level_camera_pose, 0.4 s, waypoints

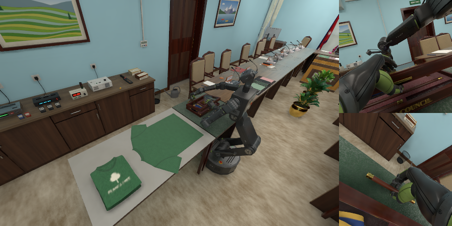R 368 1105 1737, -1 100 2, -68 -2 73, 11, tips 15 31 124, 24 56 126, 6 57 125, -10 43 56, -22 42 51. L 572 1040 1548, 0 65 76, 51 66 -56, 58, tips 15 -11 124, 21 -83 125, 4 -84 125, -12 -84 122, -28 -86 109. Base. Camera 1147, 2 62 79, 100 -4 0
R592776684499600502432498573011t500500500i500500500m500500500r500500500l500500500 L643760637500565576551566444058t500500500i500500500m500500500r500500500l500500500 B500500500

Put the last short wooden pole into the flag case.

R621770712499600501432499574000t502521493i497489495m500491495r500499500 L643760637500565576551566444056t500499501
